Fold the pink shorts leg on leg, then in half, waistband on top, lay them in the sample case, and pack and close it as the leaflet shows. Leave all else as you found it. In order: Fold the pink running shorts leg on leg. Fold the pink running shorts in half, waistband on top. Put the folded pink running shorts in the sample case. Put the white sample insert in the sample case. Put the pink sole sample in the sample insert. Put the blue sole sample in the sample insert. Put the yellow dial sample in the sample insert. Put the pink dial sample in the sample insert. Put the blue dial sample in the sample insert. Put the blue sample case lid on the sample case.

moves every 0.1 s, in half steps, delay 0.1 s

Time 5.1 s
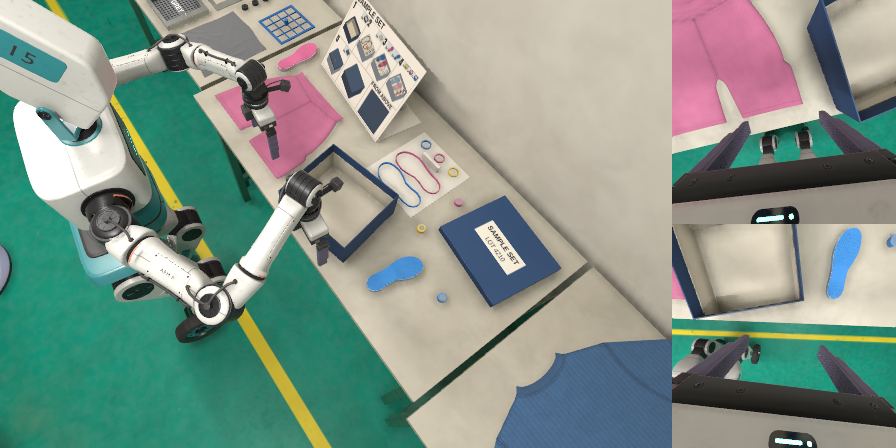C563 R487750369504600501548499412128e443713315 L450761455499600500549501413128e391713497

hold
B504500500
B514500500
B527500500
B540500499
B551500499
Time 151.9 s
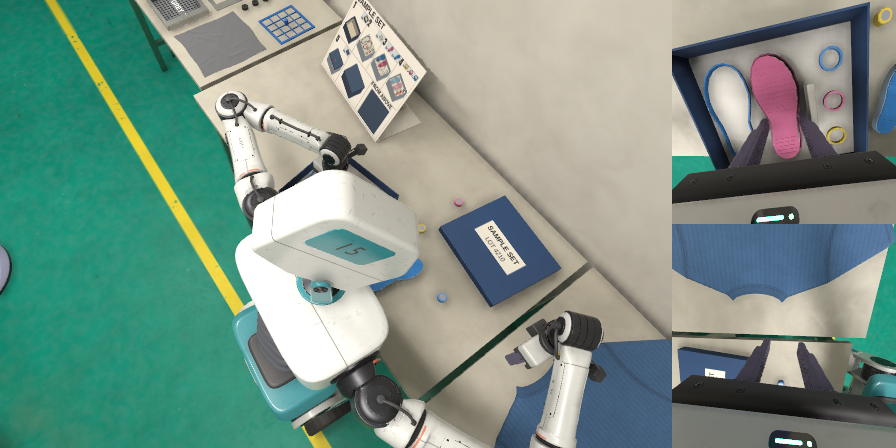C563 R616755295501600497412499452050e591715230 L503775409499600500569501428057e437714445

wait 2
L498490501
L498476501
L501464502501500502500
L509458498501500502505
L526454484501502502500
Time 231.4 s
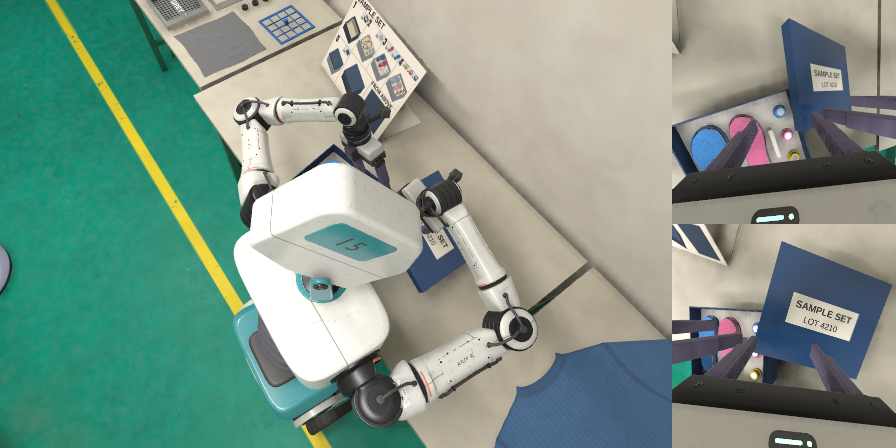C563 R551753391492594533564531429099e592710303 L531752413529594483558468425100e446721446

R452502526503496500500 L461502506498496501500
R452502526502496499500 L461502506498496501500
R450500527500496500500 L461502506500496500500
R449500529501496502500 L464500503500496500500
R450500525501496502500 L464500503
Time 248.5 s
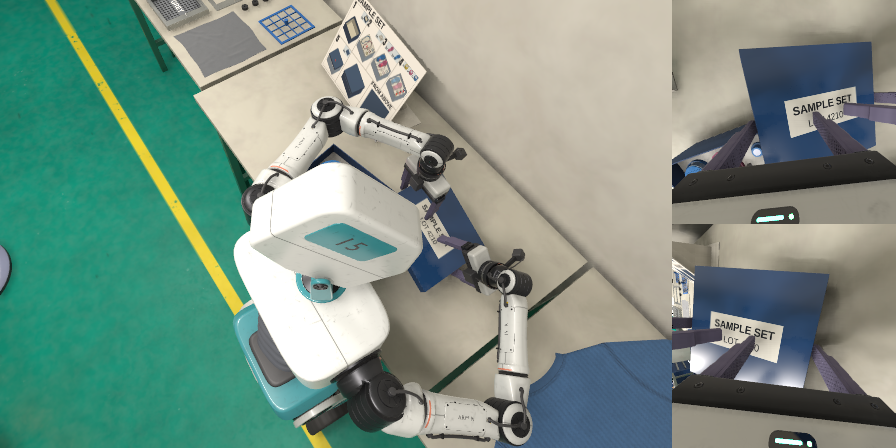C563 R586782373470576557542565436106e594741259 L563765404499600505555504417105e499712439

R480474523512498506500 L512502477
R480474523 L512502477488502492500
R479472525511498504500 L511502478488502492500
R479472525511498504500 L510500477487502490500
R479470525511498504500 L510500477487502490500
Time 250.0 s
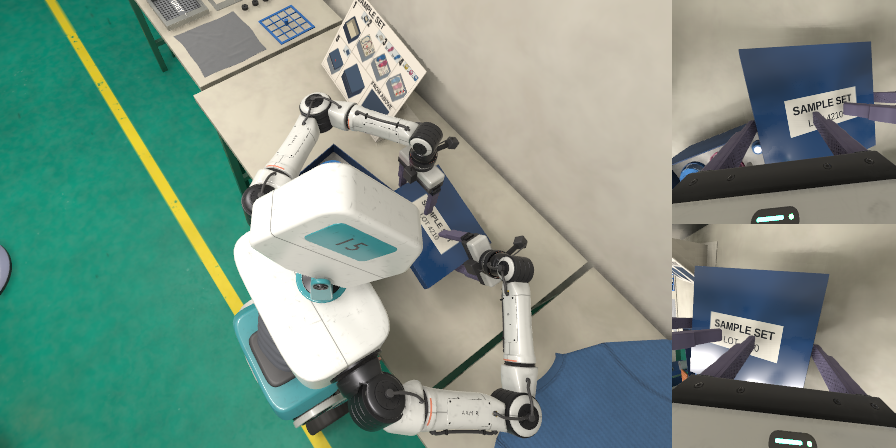C563 R586773373476583551547556432106e597734263 L561761405508600497555493417105e492712442

R478472523510496502500 L510498477486502488500
R479472525508496504500 L510496477486502488500
R476472524508498504500 L508496478486502488500
R475474523510498502500 L508496478486502488500
R478476523510496502500 L510496477486502488500
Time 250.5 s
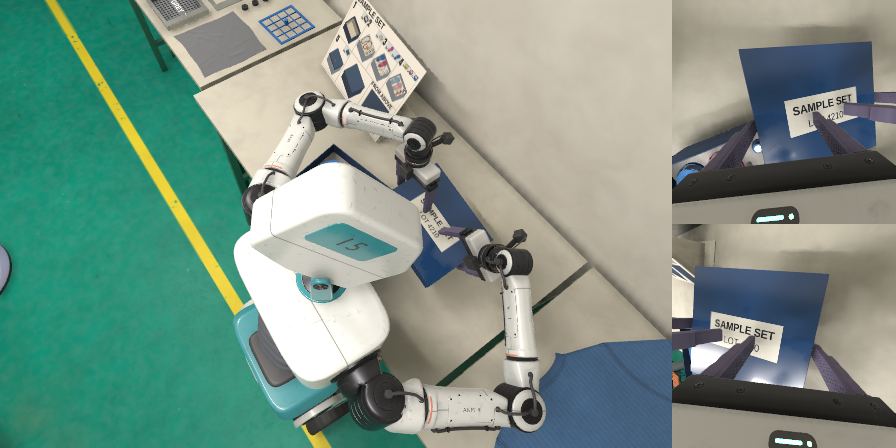C563 R586770373479585548549552430106e598731266 L560759406512599494555488418105e488713444

R479474525508496504500 L510498477486502488500
R476474524508498504500 L509498480486502488500
R475476523508498504500 L508496478486502488500
R476478524510496502500 L510496477486502488500
R476478524510496502500 L510496477486502488500
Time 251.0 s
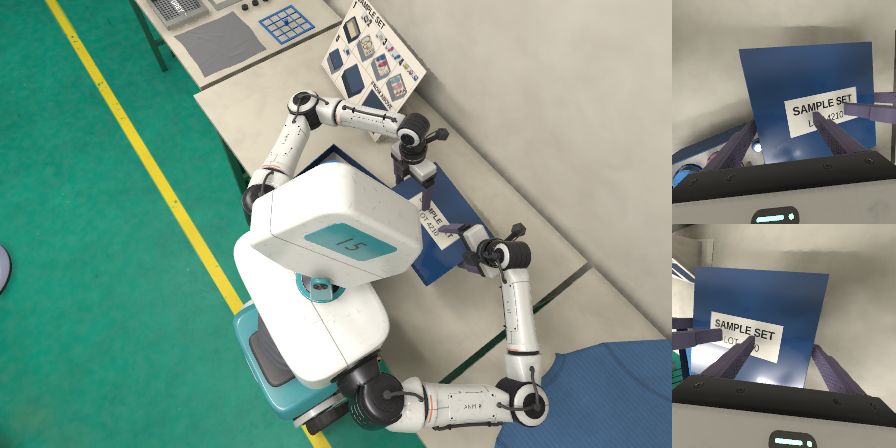C563 R585767373482587545551548429106e599728268 L559758406515598491555484418105e485713445

R475478523508498504500 L508496478486502488500
R475478523508498504500 L508496478486502488500
R476480524508496504500 L508498478486502488500
R476482524508496504500 L508498478486502488500
R476484524510496502500 L510496477487502487500
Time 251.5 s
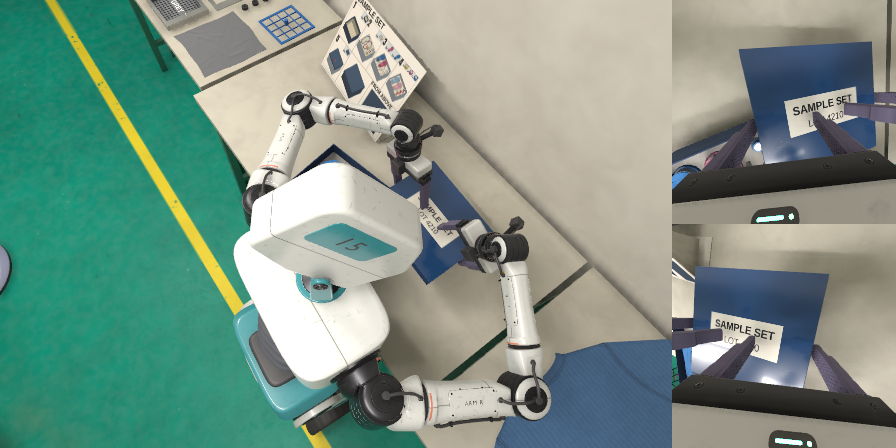C563 R585764374485589542554543428106e599725271 L558758407519597487555479419105e480714446

R475482523510498502500 L510496477487502487500
R474482521508498504500 L509498480486504488500
R473484524508496504500 L509498480486504488500
R474484526508496504500 L508496478487502490500
R473486524 L507494477
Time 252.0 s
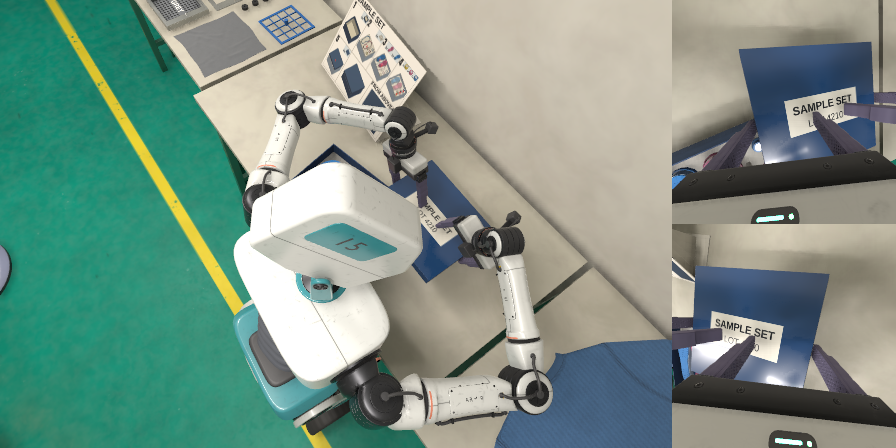C563 R584762374488591539556539427106e600723274 L557757407523596484554474420105e476715447

R472490523 L505496478487502490500
R470490524512496506500 L506496479
R469488525 L504496479490502490500
R469486525509496505500 L504494479490502490500
R469488525 L502494480
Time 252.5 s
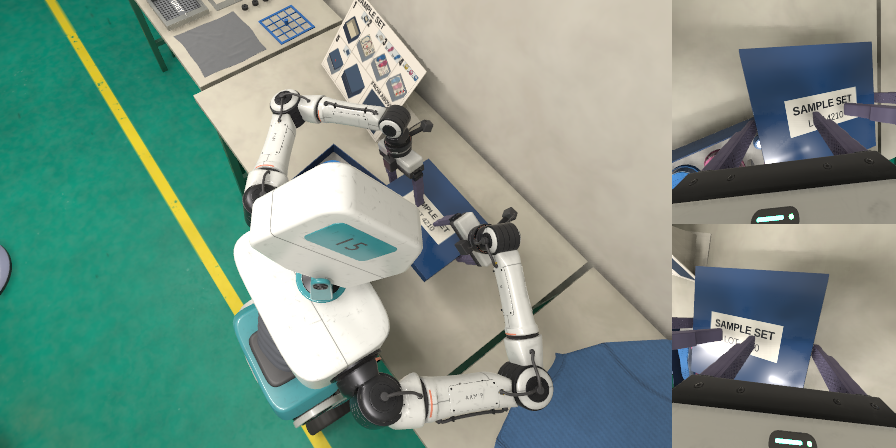C563 R582761375489592539556538427106e600721276 L555757408524596483554473421105e473715448

R467490526511496507500 L501496482487502490500
R467488529509494505500 L501496482
R466488528 L501496482490502490500
R464490526 L498496481490502490500
R464492526511496507500 L498494481
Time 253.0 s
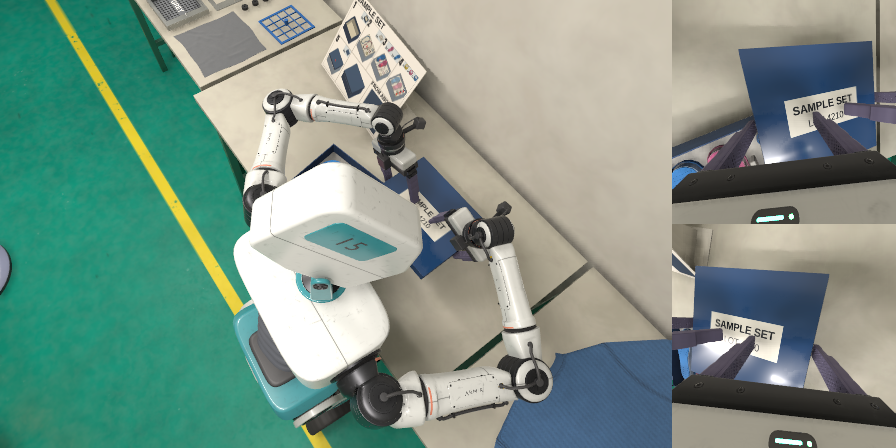C563 R579759376490592537558536427106e599720279 L551757409526595482555471422105e468715448

R463492527 L498494481490502490500
R463490527509496505500 L498496481490502490500
R462490526 L496498483488502489500
R462490526 L499496483
R464492526511496507500 L501494482
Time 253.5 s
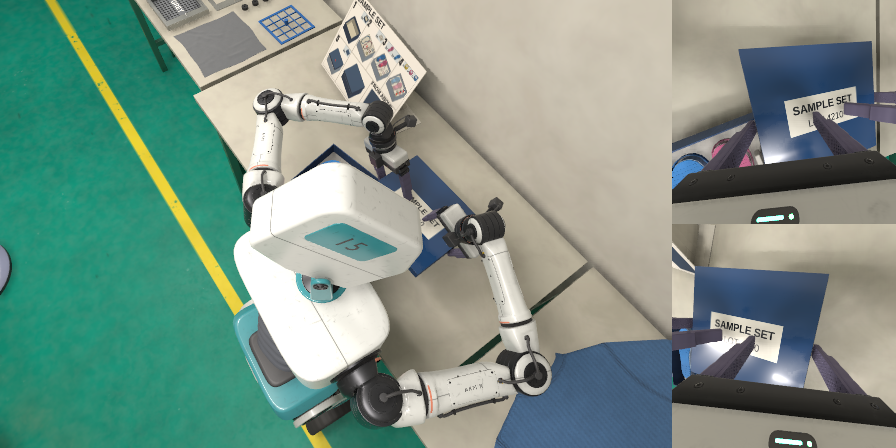C563 R574759378491593536559534427106e599719282 L547757410527594482555469423105e461715448

R467492526 L501496482488502492500
R466492525 L502498483
R466492525511496507500 L503496482
R470494524 L504496479490502490500
R473494524511496507500 L505498478
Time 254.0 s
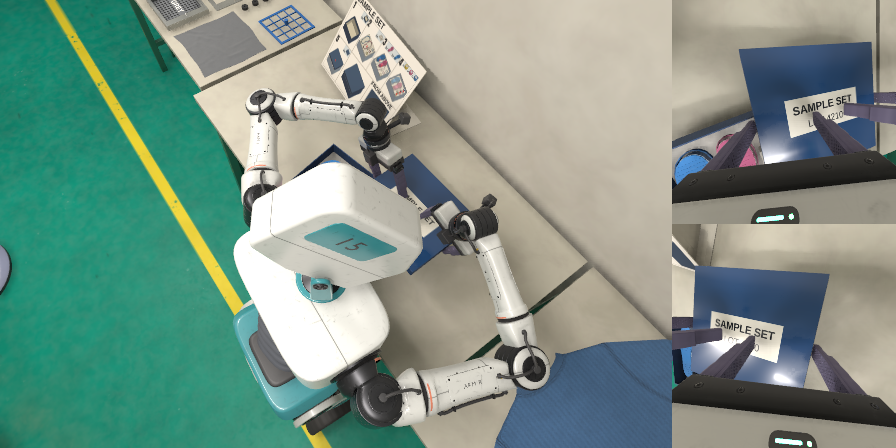C563 R571758379491593535560533427106e599718285 L544756412528594481555468423106e457715448

R472494523 L506498479
R472494523 L509496480
hold
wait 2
L512496477
hold
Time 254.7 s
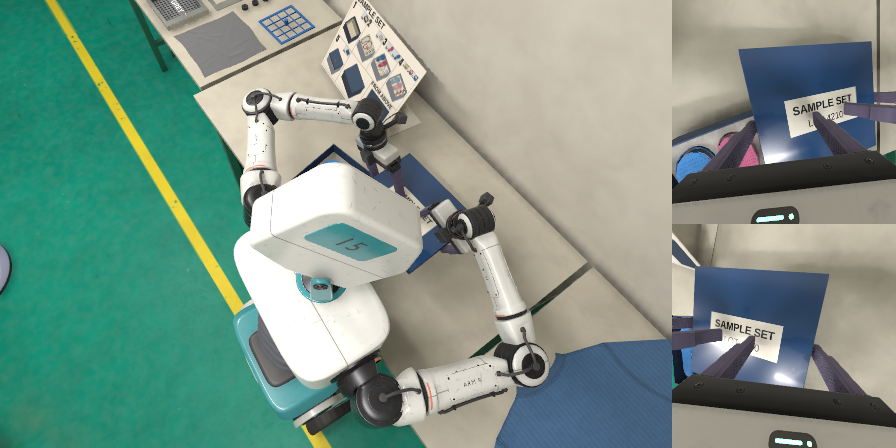C563 R570758380492593535560533427106e598718286 L542757412528594481556468423105e454715448

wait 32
L515496477
R477494519
R475494520 L512496477
R474494521 L509494480
R472494523 L509494480
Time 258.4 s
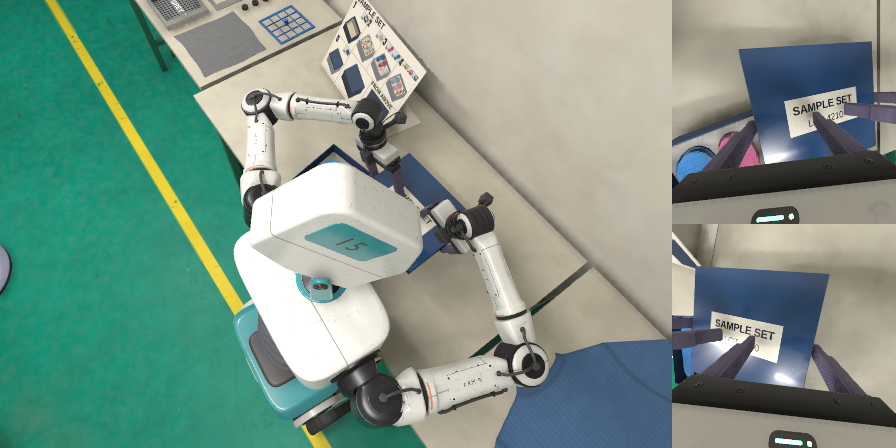C563 R570758380492593535560533427106e598718286 L542757412528594481555468423105e454715448

R472494523511496507500 L508496478
R472494523 L506496479
R470494524 L505496481490502490500
R468494524 L503498482
R468494524512496508500 L502496480491502492500
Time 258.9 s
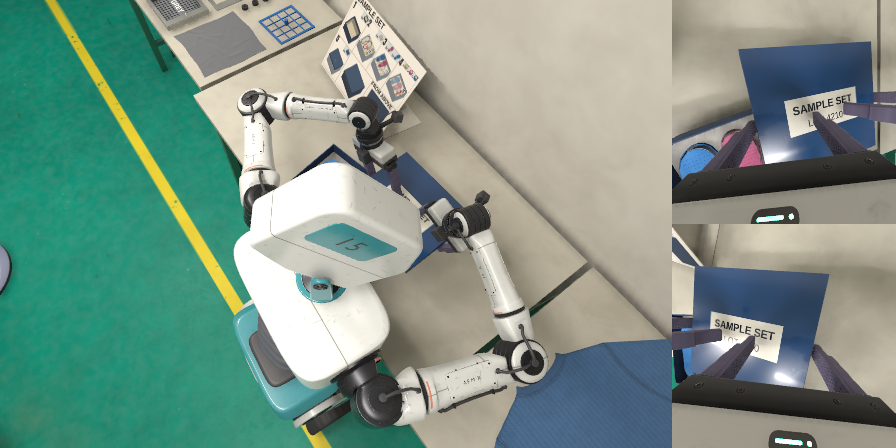C563 R568758381492593535561532427106e598717287 L540757413529594481556467424105e451715448

R468494524 L502496480
R466494525 L501496482491502492500
R464494526509496508500 L499496483
R463494527 L499496483491502492500
R463494524512496508500 L500496484
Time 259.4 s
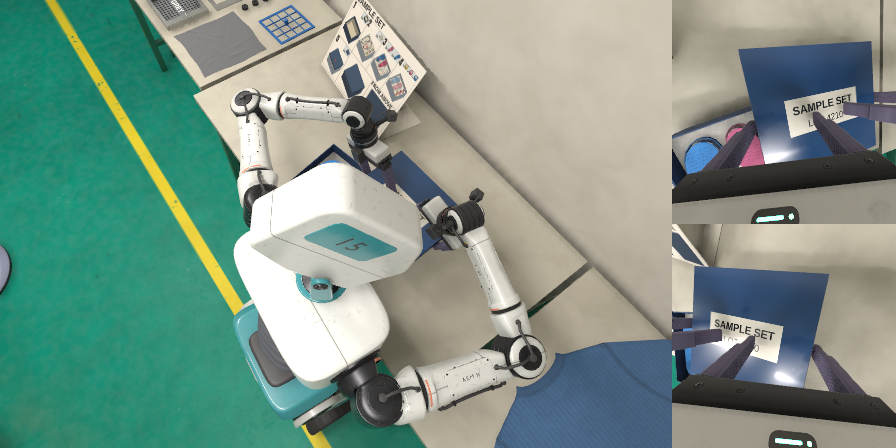C563 R565758382492594534561532428106e597717290 L536757414529594481557468424105e447714447

R463494524 L499496483490502490500
R463494527512494508500 L497498484
R463494527 L496496483491500492500
R463494527 L499496483
R464494526510496510500 L499496483
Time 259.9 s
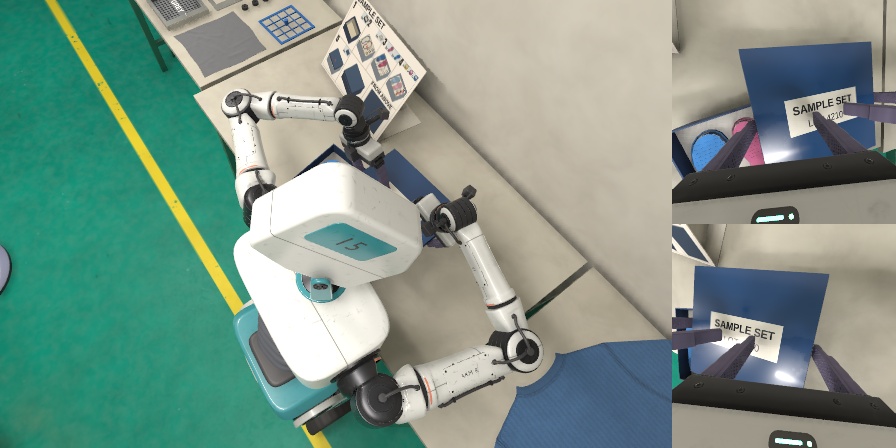C563 R561758384491593535562532429106e596717292 L531757415529594482558468425105e441713446

R464494526 L499496483
R462494526 L497498484490502490500
R462494526512496508500 L497498484
R460494524 L499496483491502492500
R463494524510496510500 L500496484
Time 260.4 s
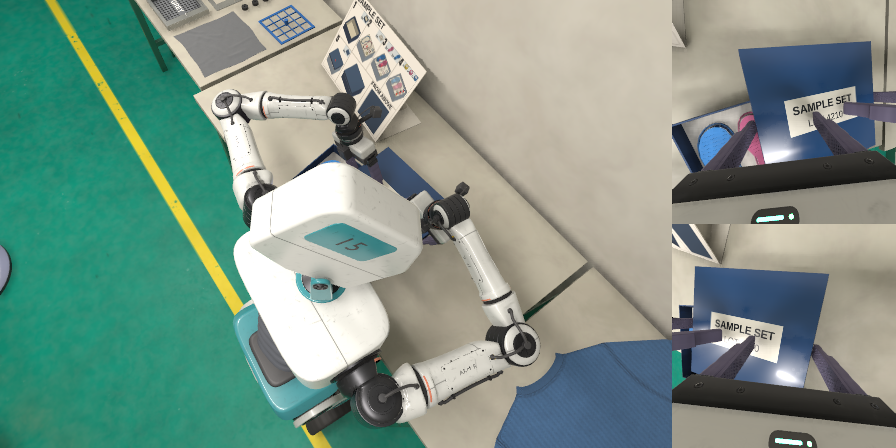C563 R557758386490593535563532430106e595717295 L527757417530594482558467426105e436712444

R463494524 L500496484491502492500
R464496526512494508500 L497496484
R463496524 L496498483490500490500
R462496523 L497498484
R462494526509496508500 L499498486
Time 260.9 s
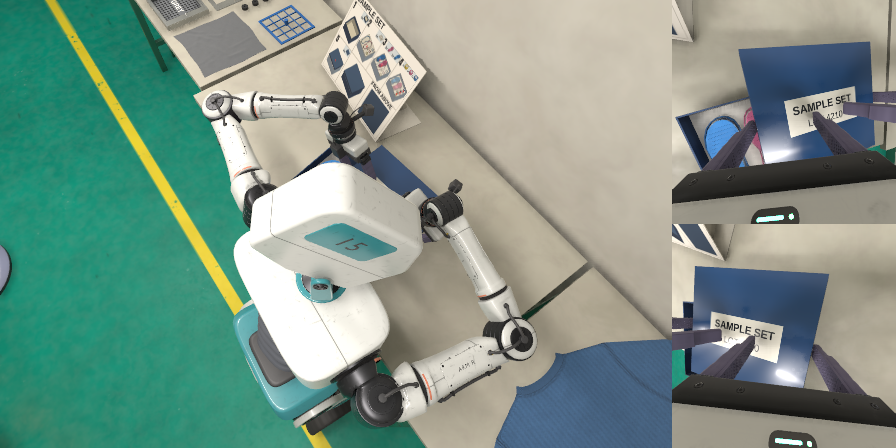C563 R553758388490593535564533431106e594717298 L523757418530594482559467427105e430711442

R462492526 L499498486
R462492523 L499498483491502492500
R462494523512496508500 L499498483
R462496523 L500498484491502492500
R463496524510496510500 L499498486
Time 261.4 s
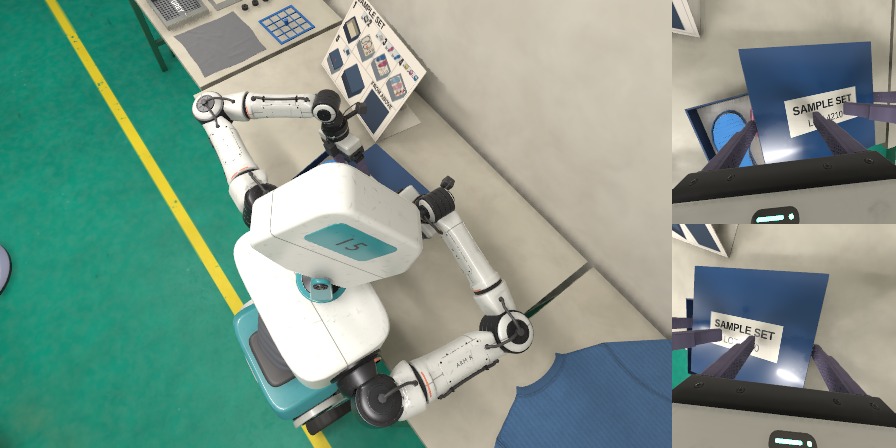C563 R549758389490593534565532431106e593716301 L519757420530594483560467427105e425709439

R463494524 L497498484491500492500
R463494524510496510500 L499498483
R462494523510496510500 L499498483
R462494523510496510500 L499496486491502492500
R462494523 L499498486
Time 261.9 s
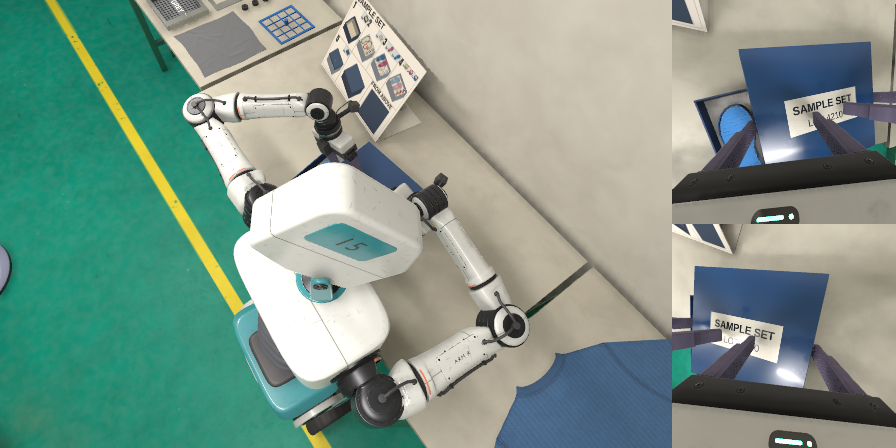C563 R544758391489593534566533432106e591716304 L514757421530594483561467428105e420707436

R462494526509496508500 L500498484491502492500
R463494524 L500498484
R462494523510496510500 L499498486491502492500
R462494523 L499498483
R462496523512496508500 L499498483491500492500
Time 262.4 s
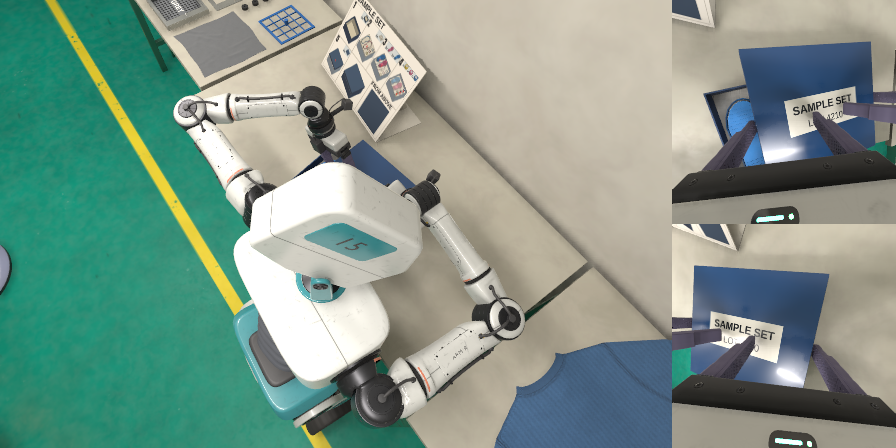C563 R540758393489593534567532433106e589715308 L509757423530594483562467429105e415706433

R462494523 L500498484
R462494523510496510500 L500498484
R463494524510494510500 L500500484
R463494524 L500500484
R460494524 L497498484491500492500
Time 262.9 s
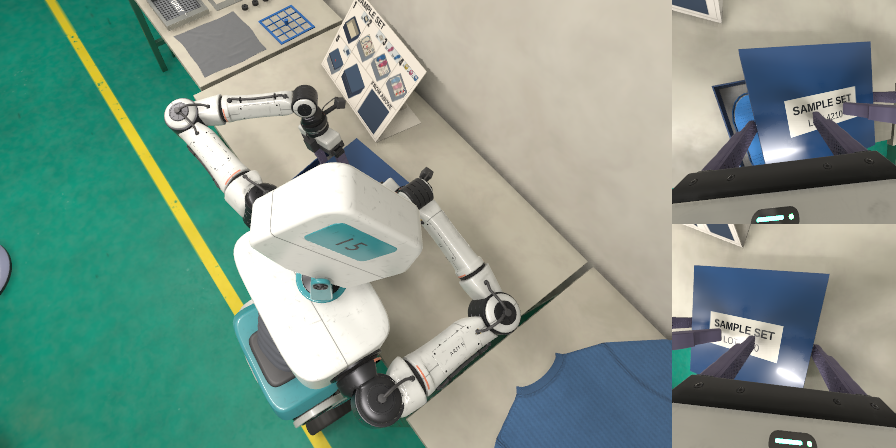C563 R537759395488593534568532434106e588715310 L505757424531594484563467429105e411704429

R460494524 L499498486
R462494523510496510500 L502498486
R462494523 L502498486
R462494523510496510500 L500500484
R461492521 L497500484491500489500
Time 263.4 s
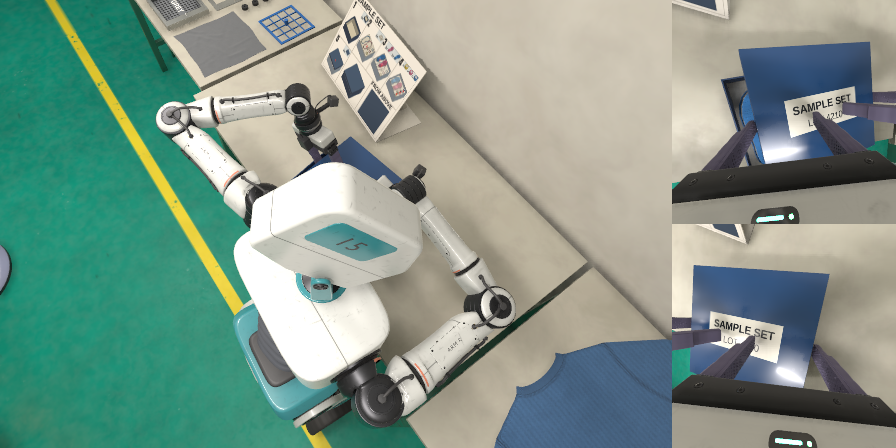C563 R532759397488593533568532434106e586715313 L501757426531594484564468430105e407702425

R462494523510496510500 L497500484
R462496523510496510500 L500500484
R462496523 L502500486491502492500
R461496521510496510500 L502502486
R461496521 L500502484491502492500
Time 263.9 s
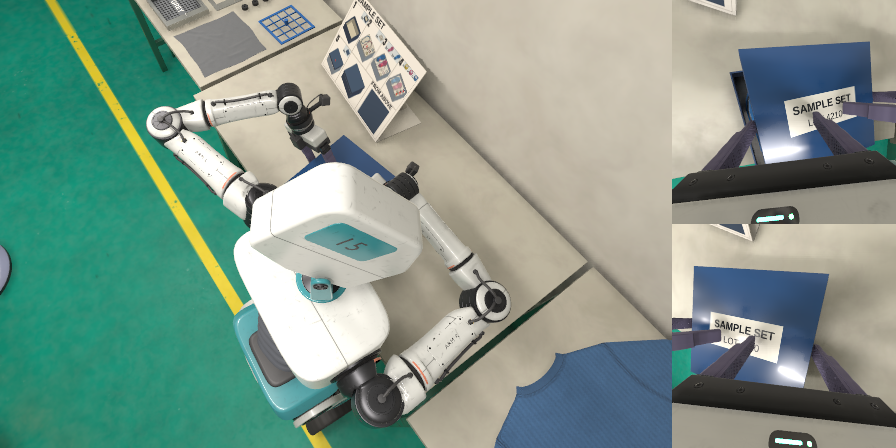C563 R528759399488593534569532435106e583714316 L496757427532594485565467431105e402701420

R462496520 L502500486
R464496522510496510500 L503500485491502492500
R465496520 L503502485
R465496520 L505502483
R467496519 L505500483491502492500
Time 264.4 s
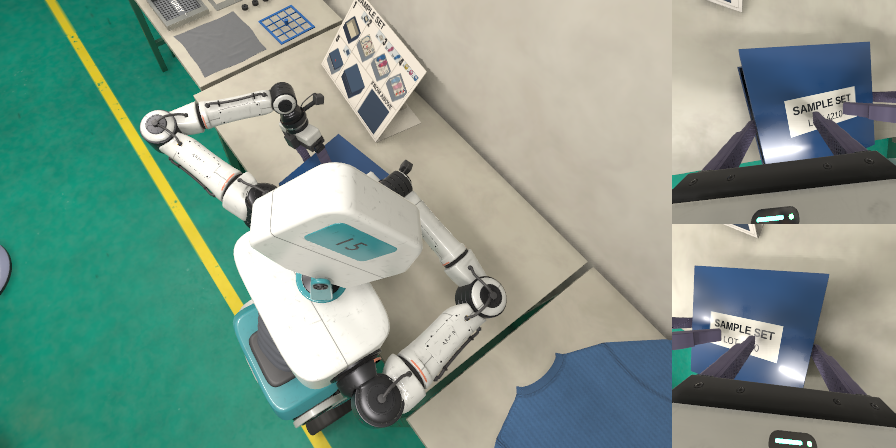C563 R525760400487593534570533436106e581714318 L493758428532594485565467432105e400700416

R468496521509496511500 L506500482
R469494519 L509500482
R471494518 L509502482491502492500
R470494517 L511502481
R470496517 L511500481
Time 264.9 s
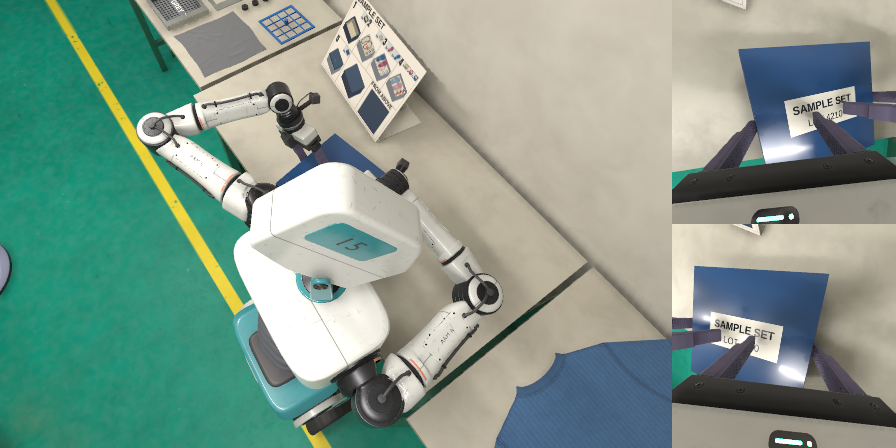C563 R523760401486593533570533437106e580714320 L490759429532594485566467432105e398699414

R471494518509496508500
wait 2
L516500479
hold
L516498479
hold
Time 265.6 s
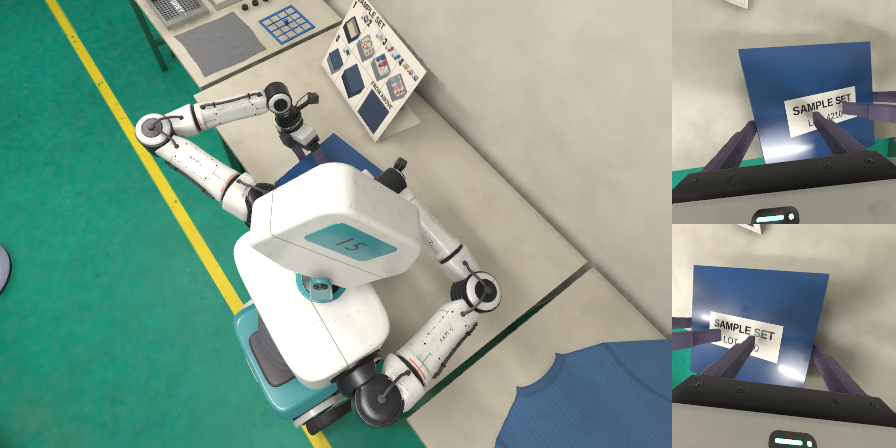C563 R522761402487594533571532437106e579714321 L489759429532594485566467432105e398699413

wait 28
L516500479
L516502479
R476494514
R477496513 L518502478
R477498513 L518504478
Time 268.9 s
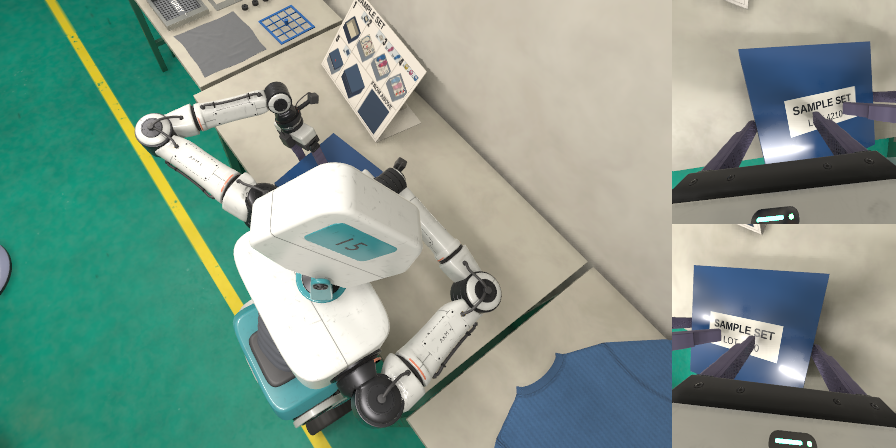C563 R522761402487594533571532437106e579714321 L489759429532594485566467432105e398699413

R477498513 L517504476
R476498514 L517504476
R474498513 L518504478
R476500512 L518504478
L515504477490502490500
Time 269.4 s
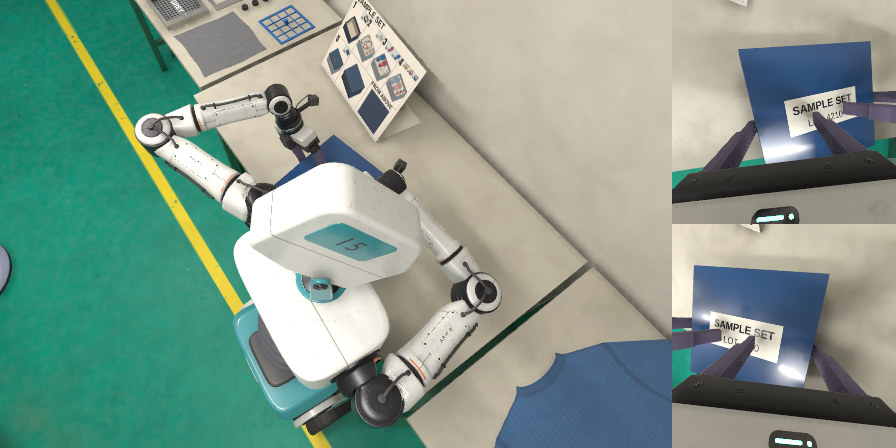C563 R522762401487594533571532437106e579715321 L490760429532594485566467432105e398699413

R476496514509498508500 L515504477
hold
R474494516
hold
hold
hold
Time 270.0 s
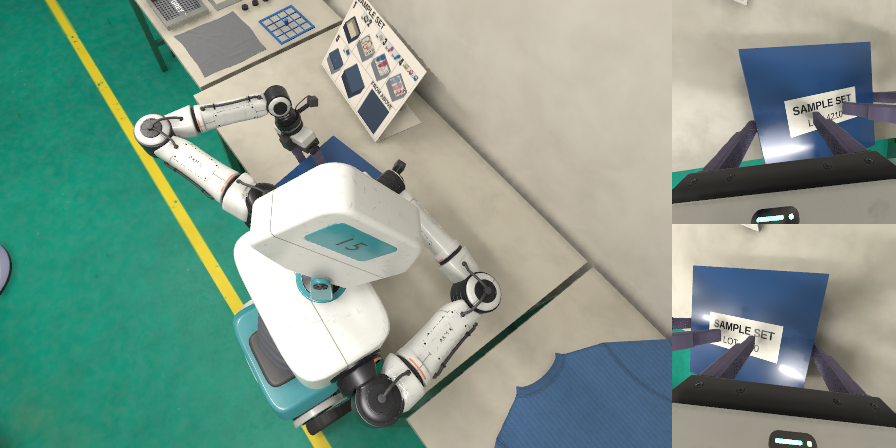C563 R522762401488594532571531437106e579715321 L489761429532593485566467433105e397699412

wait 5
R476494514 L518500478
R476496514 L519502479
R477498516
R477498516 L518504481
R477498516 L516506479
R476498514 L516506479
R476500514 L516504479
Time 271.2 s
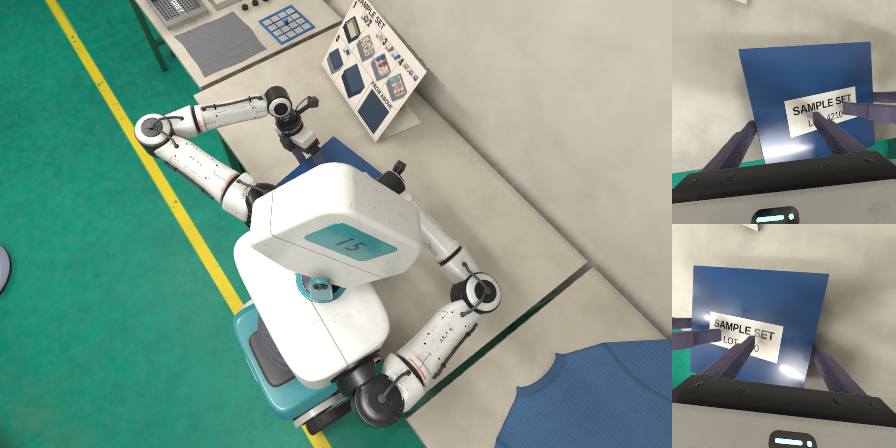C563 R522763401488594532571531437106e579715321 L489762429532593485566466433105e397699413

R476500514 L518504478
R476500514 L516504479
R476500514 L516506479
R476500514 L516506479
R476500514 L518506478
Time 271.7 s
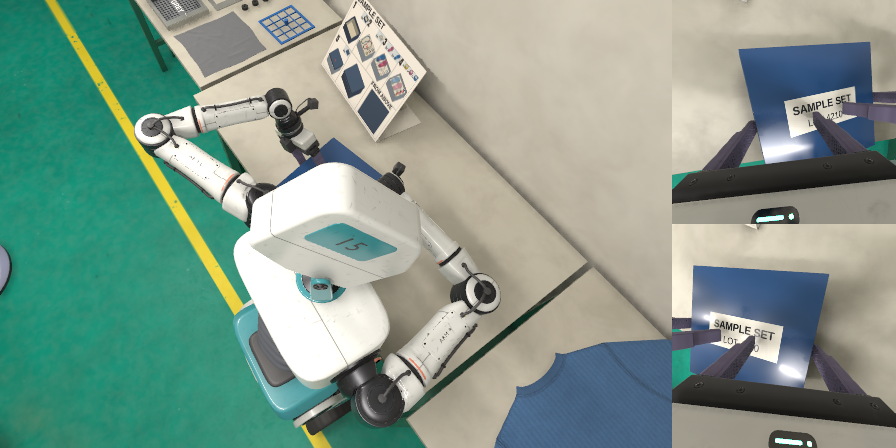C563 R522765401488594532571531437106e579716321 L489764429532593485566466433105e397699413

R476500514 L516504479
R476500514 L516504479
R475500517 L516506479
R477500516 L516506479
R476500514 L518506478
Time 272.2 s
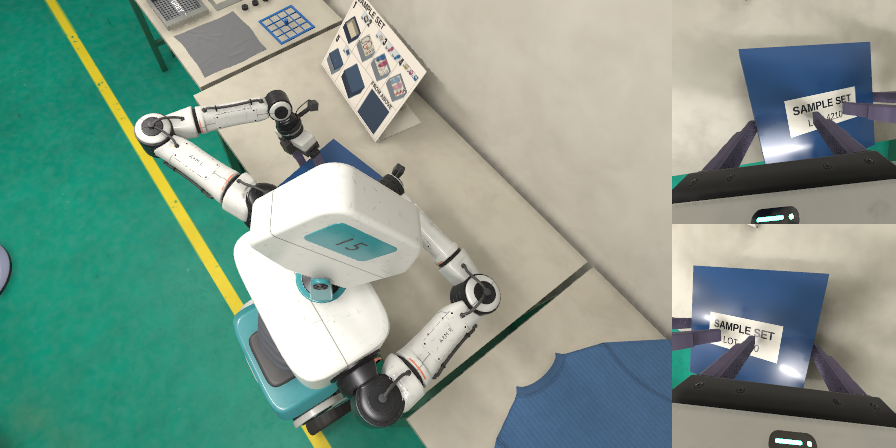C563 R522767401488594532571531437106e579717320 L489765429532593485566466433105e397699413

R476500514 L518506478
R474500516 L518506478
R474500516 L516504479
R474498516 L516504479
R476498514 L518506478
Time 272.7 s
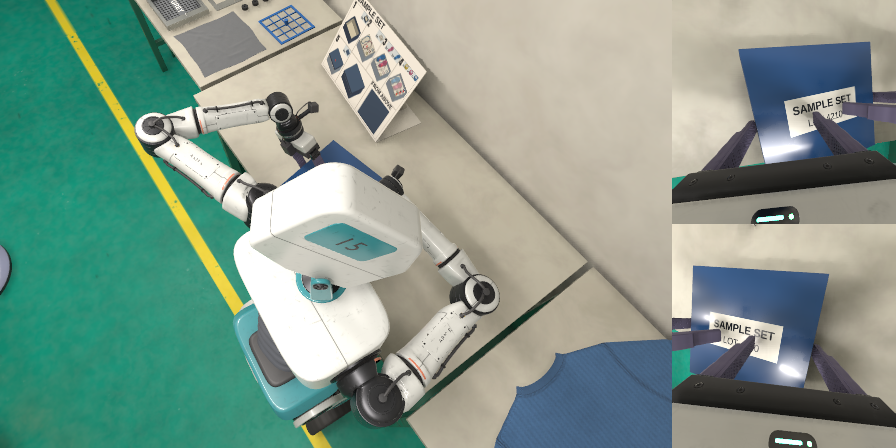C563 R522769401488594532571531437106e579718320 L489767429532593485566466433105e398698413

R476500514 L518506478
R476500514 L518506478
R474498516 L518504478
R474498516 L518502478
R476498514 L518502478
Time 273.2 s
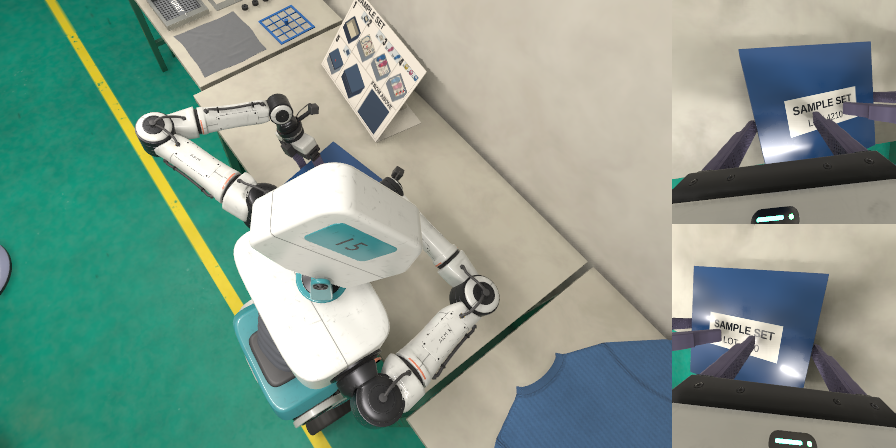C563 R522770401488594532571531437106e579719320 L489769429532594485566467433105e398698413

hold
hold
hold
R478498515 L518500481
R480496513 L516500482
R480496511 L515500483
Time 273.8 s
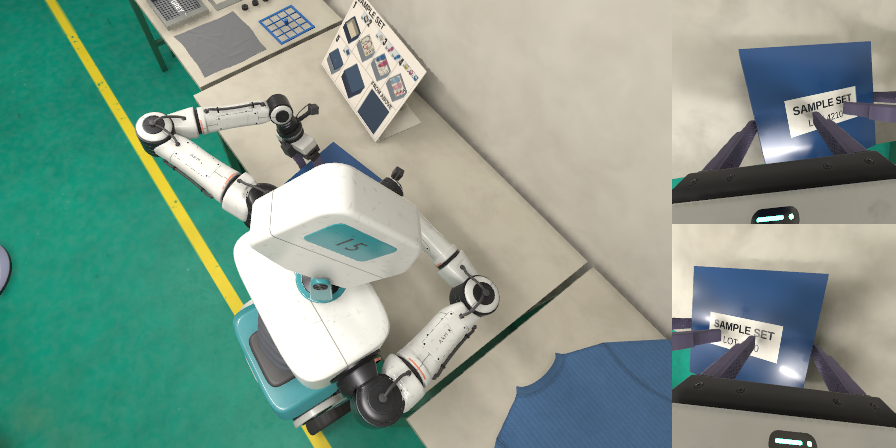C563 R522770401488594533571531437105e579719320 L489769429532593485566466433105e398698413

R483496508 L512502486
R488496504 L508502491
R494496499 L503502495
R501498494 L498500501
R507500489504498505514 L491498508496502495514
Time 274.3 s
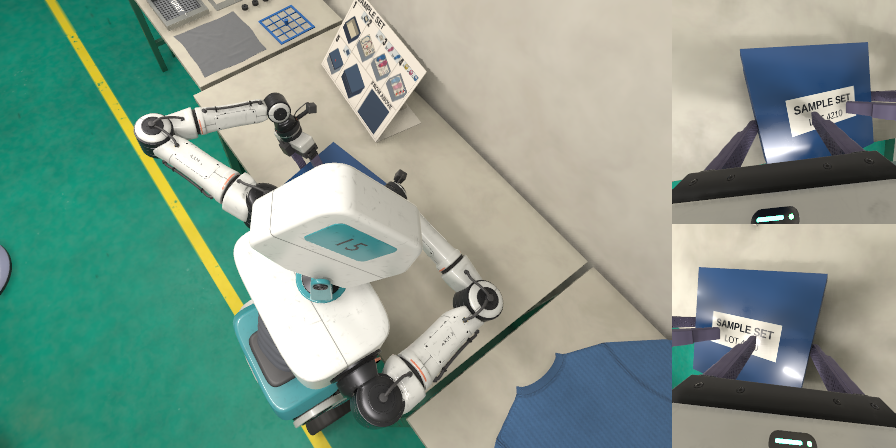C563 R523770400485592536570535438101e581720318 L489769429534592482565463433100e397698412

R513494484500500503504 L484492513499502498504
R516484482498500501510 L484482515499500498510
R519468479500500500500 L484468518
R522456477 L479458519500500500509
R522454477499500498500 L478456520503500503500
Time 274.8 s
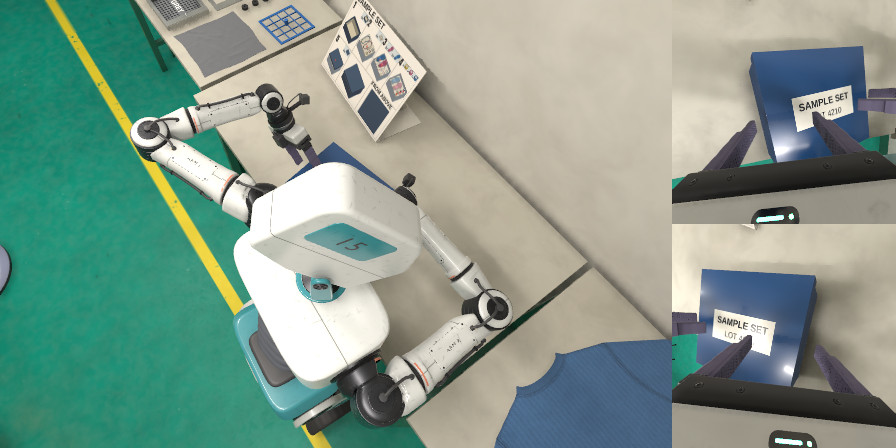C563 R527765396483592536570537439110e586719313 L485763433536591481563461433104e396698409

R521458478496500498506 L478460520502500506508
R522462477493500498500 L478464520502500506500
R523462474493500498503 L476464522502500506503
R521460475495500497500 L475462523502498506500
R522460477495500497503 L476460524502500506503e503502507
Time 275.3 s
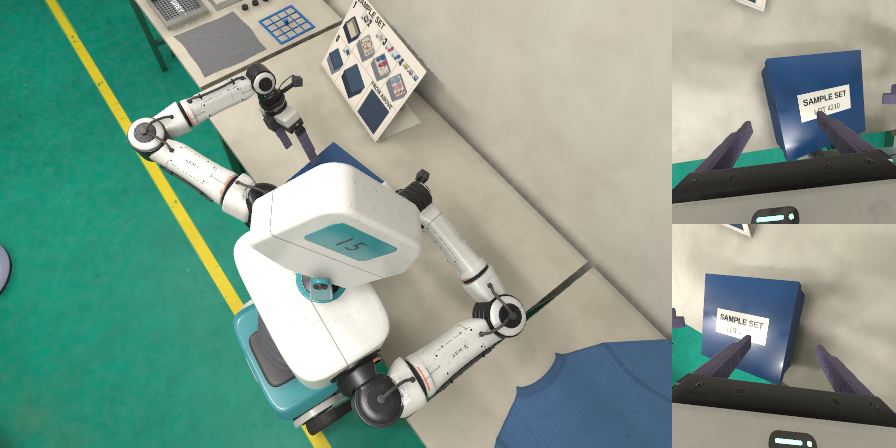C563 R533753389485593533571533437119e589712309 L478752439532593483565465433120e395697408

R525460477492500496500 L475460523503500507500
R524462476492500496503 L475462523503500507503
R522462477495502497500 L475462523503500507500
R521464478495502497500 L475462523504500505500
R519468482495500497500 L477466519504500505500
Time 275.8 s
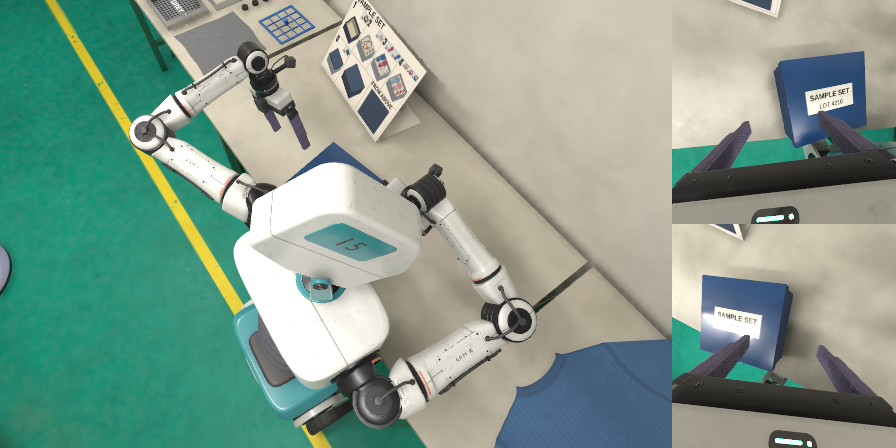C563 R539742383489595528571527435125e590705306 L471741445526595486567472432126e396696410

R516474485496500498503 L481472515
R514478489497500500500 L486480511501500504500
R511484491497500500500 L489486509
R506492495
hold
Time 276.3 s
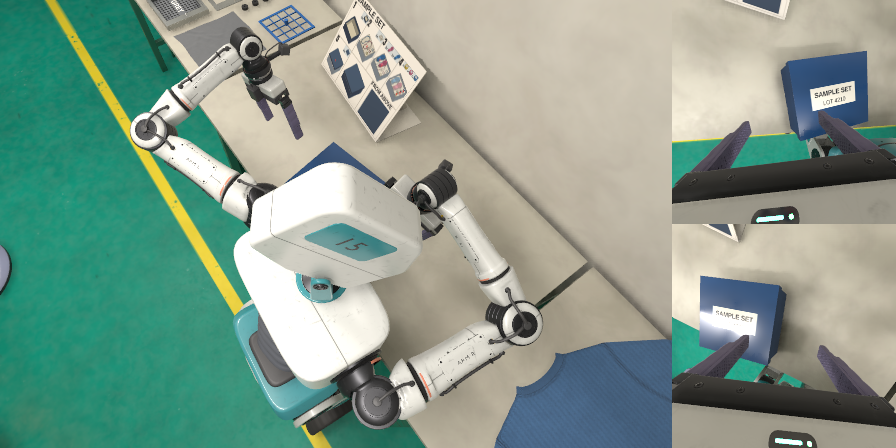C563 R543737379490596525571525435128e591700304 L467735448523596487568474431126e397695411

L500500500
hold
hold
hold
hold
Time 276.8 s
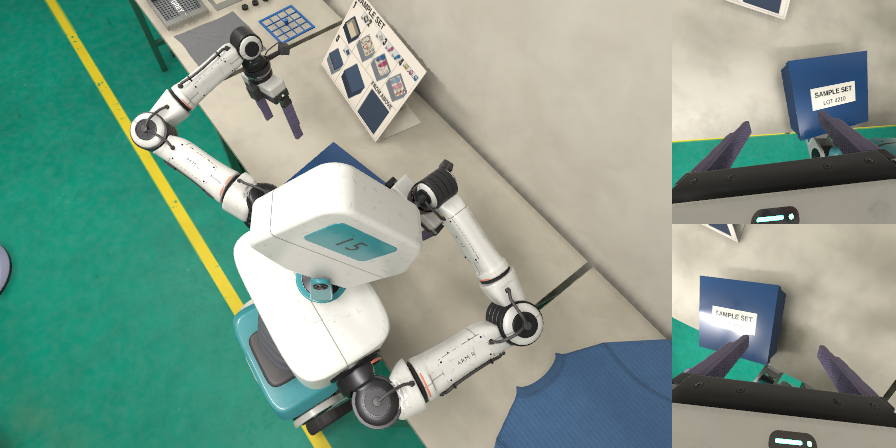C563 R543736379490596525572524434128e591700303 L467735449523596487568475431126e397695411

hold
hold
hold
hold
hold
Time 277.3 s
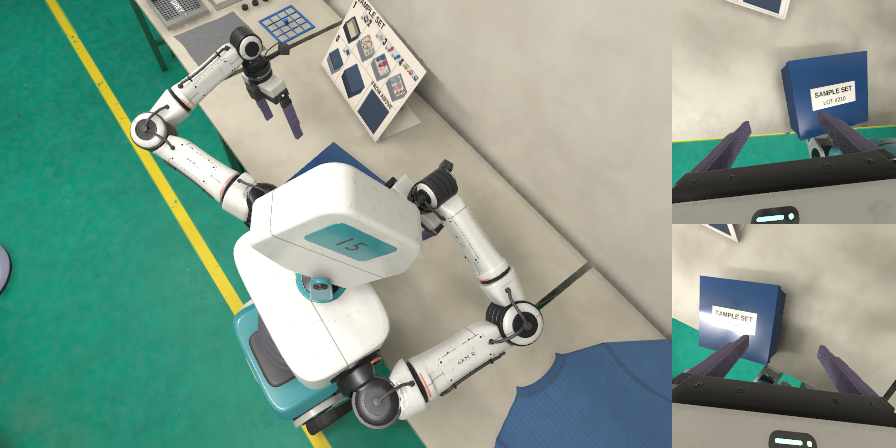C563 R543736379490596525572524434128e591700304 L467735449523596487568475431126e397695411

done
